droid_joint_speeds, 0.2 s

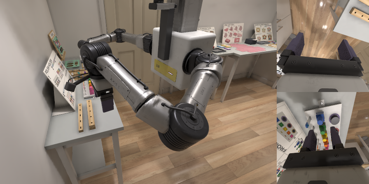R joints 85 84 -90 103 89 -86 -63, 426 -529 145, 0 0 -100, -99 15 0, 40. L joints 82 35 -61 106 90 -115 69, 494 164 285, 0 0 -100, 0 -100 0, 94. Torso joints 373. Base. Camera 589 616 601, -40 -74 -53, -88 47 0

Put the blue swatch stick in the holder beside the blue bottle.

[0.09, 0.33, 0.16, 0.44, 0.06, -0.23, 0.12, 0.36, 0.00, 0.00, 0.00, 0.00, 0.00, 0.00, 0.00, 0.00, 0.000, 0.000, 0.000, 0.00]
